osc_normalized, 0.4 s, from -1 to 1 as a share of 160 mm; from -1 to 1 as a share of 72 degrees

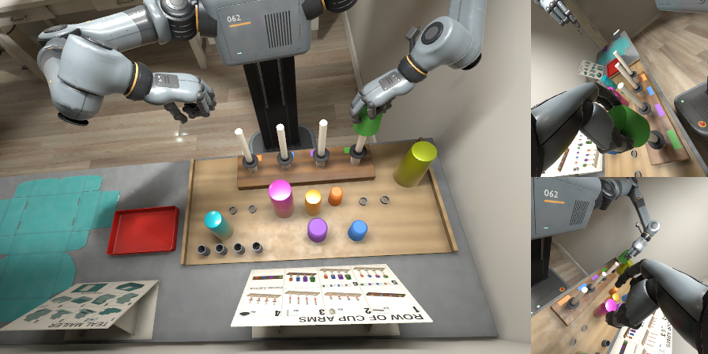R 436 -160 474, 0 1 -100, -18 98 1, 31, tips 17 14 124, 26 79 125, 6 44 75, -13 41 66. L 392 255 318, 3 -1 -100, -17 99 -1, 55, tips 16 -10 124, 27 -82 125, 6 -81 124, -13 -42 56. Base. Camera 848 23 948, -44 -9 -89, 8 99 -14

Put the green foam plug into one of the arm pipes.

[0.000, 0.000, 0.000, 0.000, 0.000, 0.000, 0.35, 0.000, 0.000, 0.000, 0.000, 0.000, 0.000, 0.000, 0.000, 0.000, 0.000, 0.000, 0.000, 0.001, -0.001, -0.074, 0.000, 0.000, 0.000, 0.16, 0.000, 0.000, 0.000, 0.000, 0.000, 0.000, 0.000, 0.000, 0.000, 0.000, 0.000, 0.000, 0.000, 0.000, 0.000]
